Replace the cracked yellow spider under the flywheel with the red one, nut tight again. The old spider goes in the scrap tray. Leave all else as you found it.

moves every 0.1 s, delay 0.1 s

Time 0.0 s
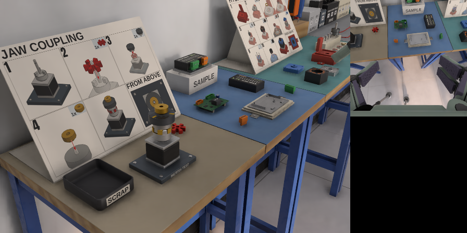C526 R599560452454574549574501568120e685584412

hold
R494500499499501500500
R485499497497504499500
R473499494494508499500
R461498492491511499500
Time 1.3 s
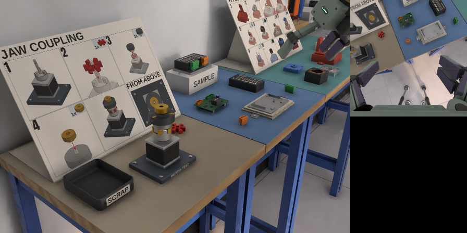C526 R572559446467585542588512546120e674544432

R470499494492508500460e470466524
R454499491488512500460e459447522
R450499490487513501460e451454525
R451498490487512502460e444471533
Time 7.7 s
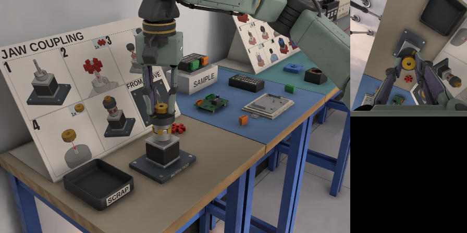C526 R495578428500600500401500511028e572541471

R500498501500447500500e500499500
R500498501500447500500e500499500
R500498501500447500500e501497499
R500498501500446500500e501499500
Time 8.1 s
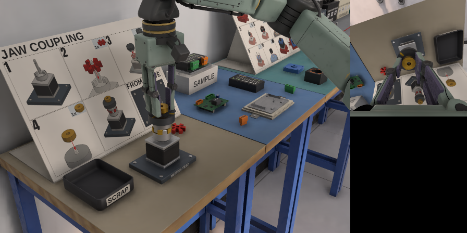C526 R495578428500600500423500437028e571542471

R500498501500447501500e502497500
R500498500500446501500
R500497500500451500500
R500497500500469500500
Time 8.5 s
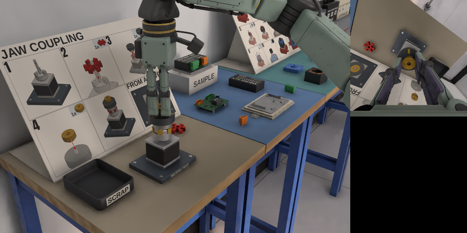C526 R495578429500600500492500400028e571542472

R500497500500489500500
hold
hold
R501498500500500500515
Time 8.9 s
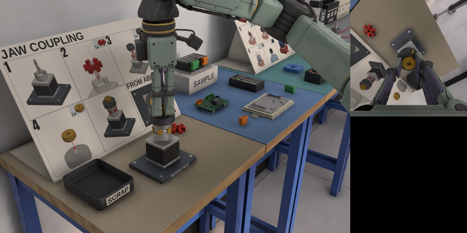C526 R495578429500600500520500402028e570545472

R501498500500500500509
hold
R500500500
R499500500500504500500
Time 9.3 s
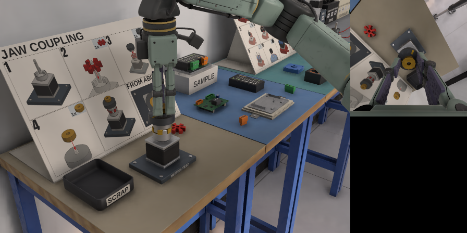C526 R496578429500600500520500402037e570545472

R500500500500522500500
R500500500500542500500e509483497
R500500500500551500500
R500500500500552500500
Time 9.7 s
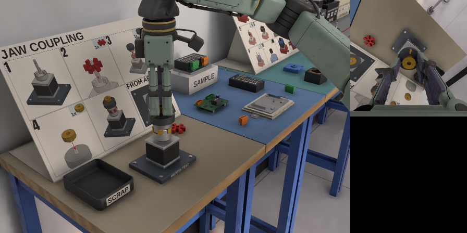C526 R495578429500600500487500401037e571541471

R500500500500553500500
R500500500500552500500
R500500500500551500500e504494498
R500500500500552500500e502499500
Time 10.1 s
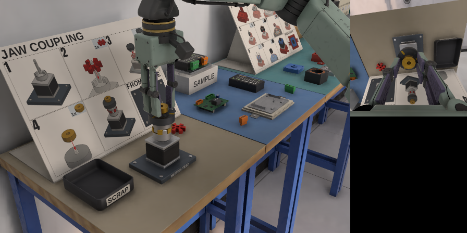C526 R495578429500600500420500440037e575532469

R500500500500552500500e501501501
R500500500500553500500e500504502
R500501500500553500500e500502501
R500501500500552500500e501501501
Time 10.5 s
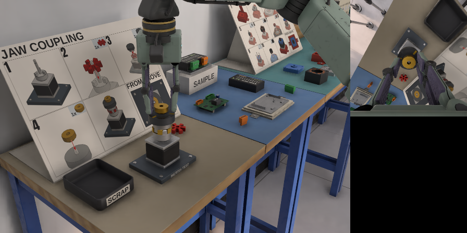C526 R495578429500600500401500515037e575533469

R500500500500553500500e501498500
R500500500500552500500e501500500
R500500500500552500500e501499500
R500500500500553500500e499503501
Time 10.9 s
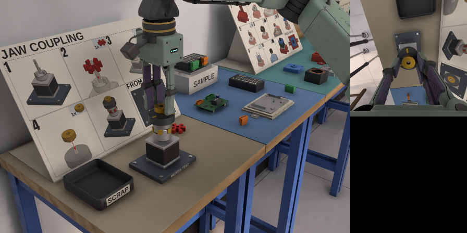C526 R495578429500600500441500581037e575533469

R500500500500552500500e500500500
R500500500500552500500e499502500
R500500500500553500500e501497499
R500501500500551500500e500500500
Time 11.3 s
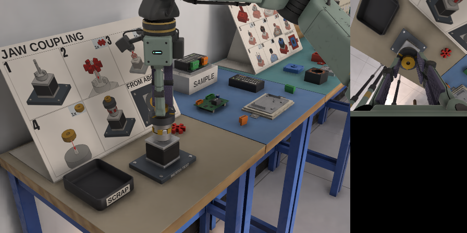C526 R495578429500600500518500598037e575533469

R500500500500553500500e499500500
R500500500500552500500e498503501
R500500500500552499500e500498499
R500500499500553499500e499500499
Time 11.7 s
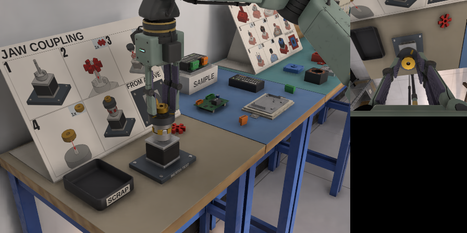C526 R495578429500600500582500557037e575533469

R500500500500553500500e501498499
R500500500500552500500e501500501
R501500500500552500500
R500501500500548500500e505486494
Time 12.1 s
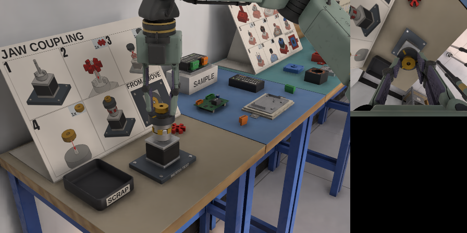C526 R495578429500600500598500480037e575533469

R500500500500530500500
R500500500500511500500
hold
R500500500500500500481
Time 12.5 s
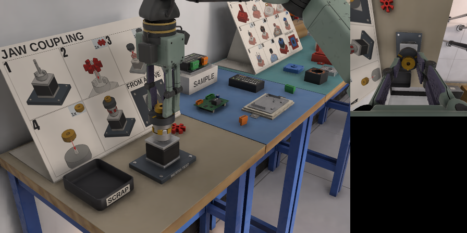C526 R495578429500600500579500438037e577528467

hold
hold
hold
hold
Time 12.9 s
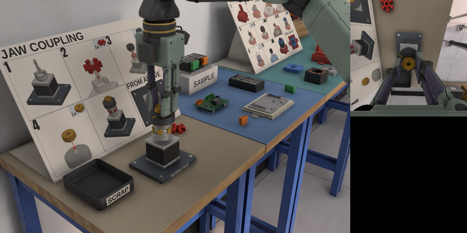C526 R495578429500600500579500438029e577528467

hold
R500500500500496500500
R500500500500477500500
R500500500500457500500
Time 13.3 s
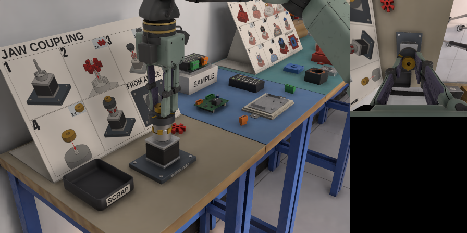C526 R495578429500600500580500440028e577529467

R500500500500448500500e491523508
R500500500500447500500
R501500500500447500500
R501499500500447500500
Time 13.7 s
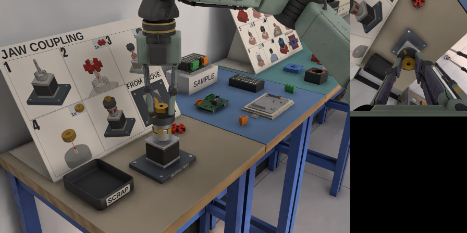C526 R495578429500600500600500508028e573537470

R501499500500447500500e497507502
R501499500500446500500
R501499500500448500500e501498500
R501499500500447500500e501498500
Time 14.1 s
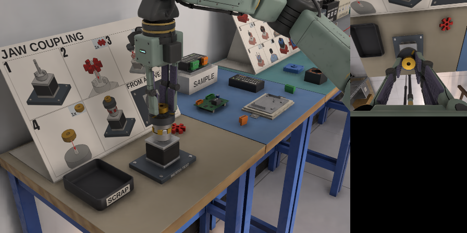C526 R495578429500600500564500577028e571542471

R501499500500446500500e502496499
R501499500500448500500
R501499501500447500500e501500500
R501499501500446500500e501498500
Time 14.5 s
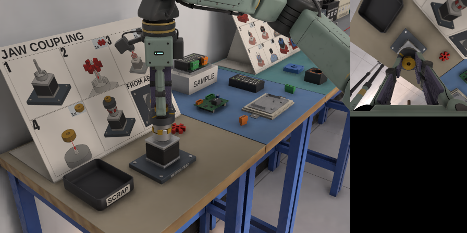C526 R495578428500600500489500599028e571542471

R501499501500446500500e502497500
R501499501500447500500e501499500
R501499501500448500500e501497499
R501498501500447500500e499499499
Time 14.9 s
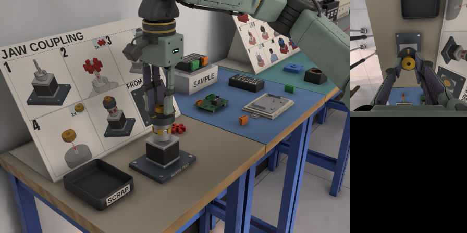C526 R495578428500600500420500560028e571541471

R501498501500446500500e501497499
R501498501500448500500e500498499
R501498501500447500500e498502500
R500498501500447500500e500499500
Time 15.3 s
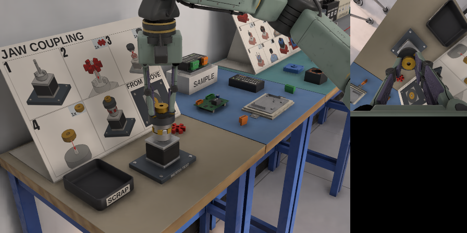C526 R495578428500600500401500484028e572541471

R500498501500447500500e500499500
R500498501500448500500e501497499
R500498501500448500500e501499500
R500498501500447501500e501497499
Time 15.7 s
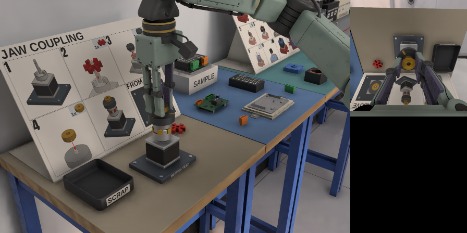C526 R495578428500600500444500417028e571541471

R500498501500447501500
R500497501500450501500
R500497500500470500500
R500497500500490500500
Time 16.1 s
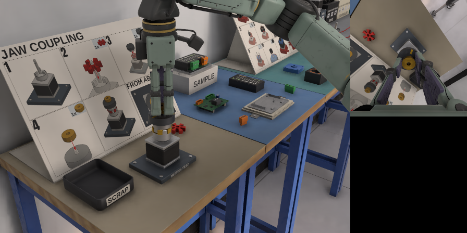C526 R495578429500600500519500402028e570544472

hold
hold
R500498500500500500514
R500498500500500500509
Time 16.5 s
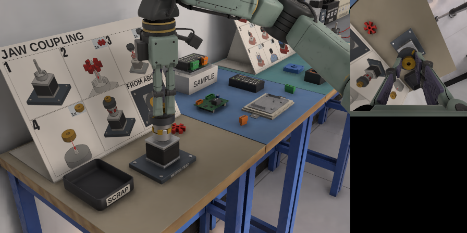C526 R495578429500600500527500404028e570545472

hold
R500500500
R500500500500512500500
R500500500500533500500
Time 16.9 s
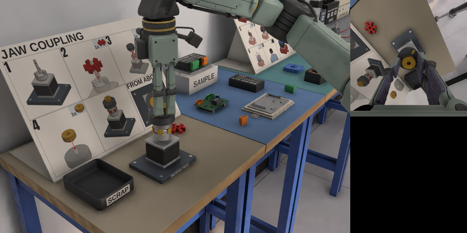C526 R495577429500600500527500404037e570545472

R500500500500548500500e509480496
R500500500500552500500
R501500500500553500500
R500500500500553500500
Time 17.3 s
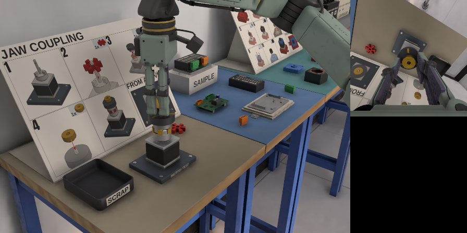C526 R495577429500600500466500406037e573538470

R500500500500553500500e505490497
R500500500500554500500e503496499
R500501500500553500500e500502501
R500500500500554500500e501499500
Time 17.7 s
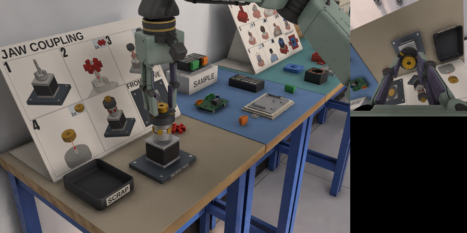C526 R495578428500600500409500459037e575532469

R500500500500553500500e500501501
R500500500500553500500e503498500
R500501500500553500500e501500500
R500500500500553500500e500503501
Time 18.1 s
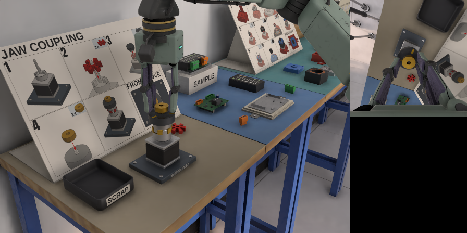C526 R495578429500600500408500539037e575532469

R500500500500552500500e499502501
R500500500500553500500e500499500
R500500500500552500500e501499500
R500500500500552500500e499504501
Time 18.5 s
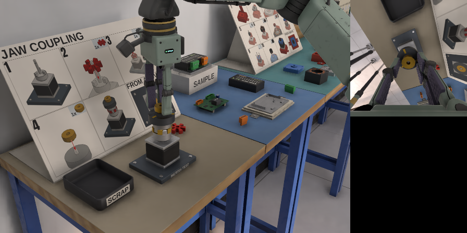C526 R495578429500600500465500594037e575533469

R500500500500553500500e500500500
R500500500500553500500e500500500
R500500500500554500500e501497499
R500501500500554500500e498500499
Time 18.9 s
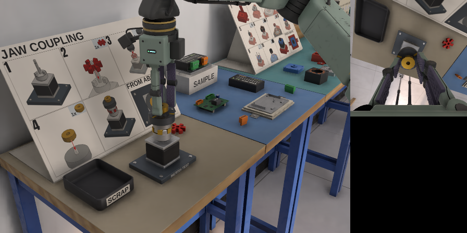C526 R495578429500600500542500591037e575533469

R500500500500553500500e500499499
R500500500500553500500e499503501
R500500500500552499500e500498499
R500501500500553500500e499500500
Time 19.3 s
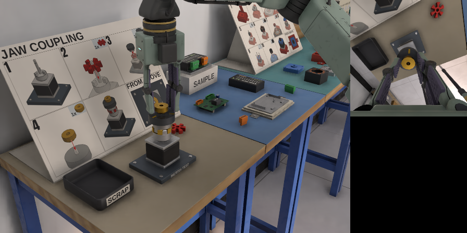C526 R495578429500600500595500532037e575533469

R500500500500553500500
R500500500500553500500e503492497
R500500500500541500500e499502500
R500500500500519500500
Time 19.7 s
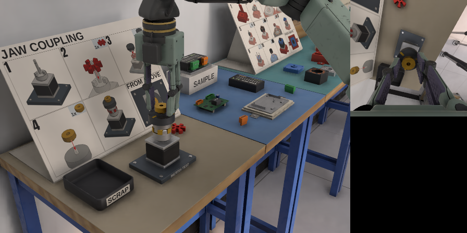C526 R495578429500600500589500454037e576530468

R500500500500505500500
hold
R500500500500499500481
hold
